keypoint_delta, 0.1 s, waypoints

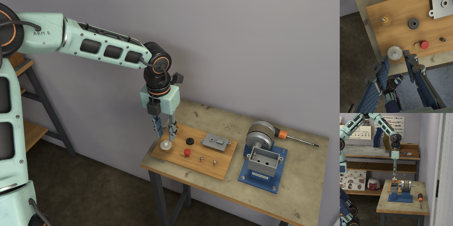R -66 689 594, 1 100 0, 91 -1 -42, 32. Base. Camera 773, -5 71 70, 100 8 0

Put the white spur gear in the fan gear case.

R500500498496501506504501501 B500500500
